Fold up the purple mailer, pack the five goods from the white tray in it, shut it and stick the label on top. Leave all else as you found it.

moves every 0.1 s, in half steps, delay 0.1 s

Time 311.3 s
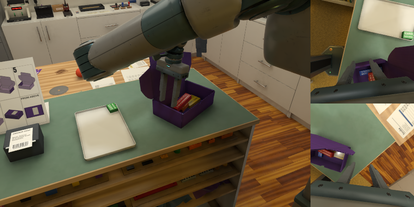C533 R557616537508599493553502585056e637545517 L505632448488599489433500574054e457559390

L429466386499506497505
L431466383501506498500
L432466385502506497503
L424462406502506497500
L417458444500508496500
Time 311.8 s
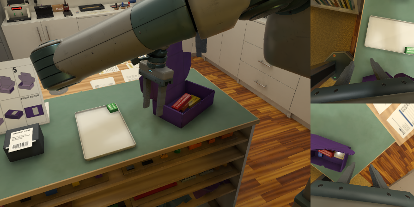C533 R556616537508599493553502585056e637545517 L489624425490599492436500577062e445549362

L417460505502508497500
L423466561501506498504
L428470599501506498500
L429470611501506498500
L429468611502506497500
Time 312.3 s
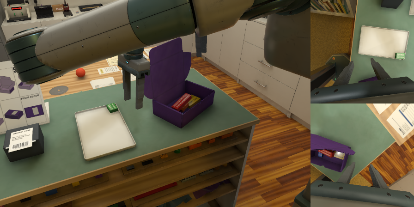C533 R556616537508599493553502585056e637545517 L472617436492599493440501580066e442541361

L429466609504506498503
L430466607504506498500
L430468610504506498500
L429468611504506498500
L429470611504506498504
